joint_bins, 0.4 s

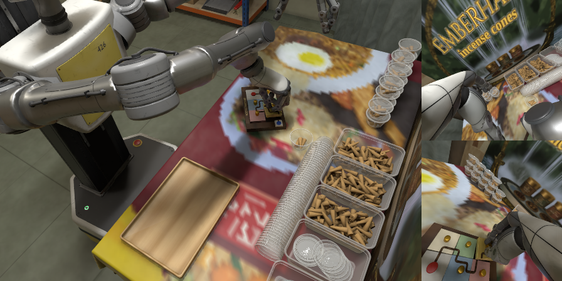R joints 111 17 -92 79 -103 65 -98, 588 192 64, -1 0 -100, 98 19 -1, 1, tips 17 40 134, 27 60 136, 7 56 135, -11 47 60. L joints 84 63 -37 113 77 -106 62, 625 231 324, 0 0 -100, -100 0 0, 104, tips 9 10 133, 25 -112 135, 7 -113 135, -11 -113 131. Torso joints 467. Camera 772 -470 754, -33 53 -78, 89 45 -8

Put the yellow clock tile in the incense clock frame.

127 127 127 127 127 127 129 0 127 128 128 128 128 128 128 128 128 128 128 128 128 128 128 128 128 128 128 255 128 128 128 128 128 128 128 128 128 128 128 128 128
